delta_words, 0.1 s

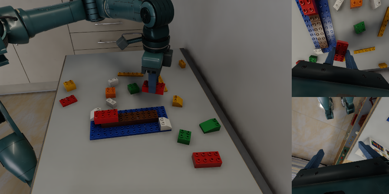R -390 178 102, 0 100 0, 73 0 68, 110. L 29 373 479, 0 100 0, 22 -1 97, 30. Base. Camera 463, 1 66 75, 100 -2 0

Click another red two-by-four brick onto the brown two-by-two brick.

L left 22 up 2 near 24 ccw 9 close 9 B500500500
